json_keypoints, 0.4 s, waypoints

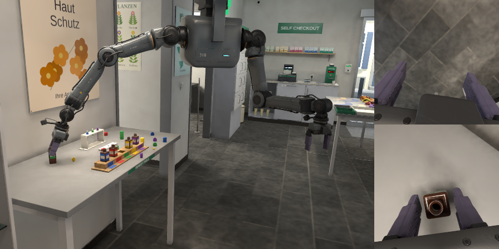R 81 -860 942, 9 -40 -91, -97 -23 0, 52. L 465 420 1026, 0 0 -100, 0 -100 0, 94. Base. Camera 1679 -572 1473, -94 25 -24, 25 97 3
{"right": {"points": [69.8, -811.8, 1051.8, 115.6, -851.4, 942.2, 46.0, -868.0, 942.4]}, "left": {"points": [465.0, 419.5, 1146.3, 465.0, 362.5, 1026.3, 465.0, 476.5, 1026.3]}, "base": [0.0, 0.0, 0.000]}

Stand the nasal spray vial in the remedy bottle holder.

{"right": {"points": [69.8, -811.7, 1051.7, 96.2, -856.0, 942.3, 65.4, -863.3, 942.4]}, "left": {"points": [465.0, 419.5, 1146.4, 465.1, 362.5, 1026.4, 465.0, 476.5, 1026.4]}, "base": [-0.1, 0.1, 0.000]}
